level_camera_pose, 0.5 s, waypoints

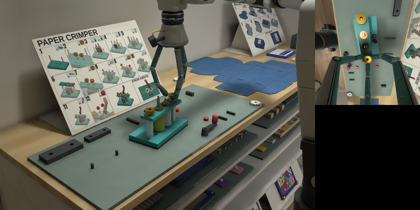R 41 369 928, 1 100 2, -32 -2 95, 26, tips 0 -20 199, 17 10 200, -15 10 199. Base. Camera 485, 0 40 92, 100 1 0
R510592482501600502468498595026t500500500i500500500m500500500 B500500500

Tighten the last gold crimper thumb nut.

R510592482498600501400498496033t500498500i504502500m496501500
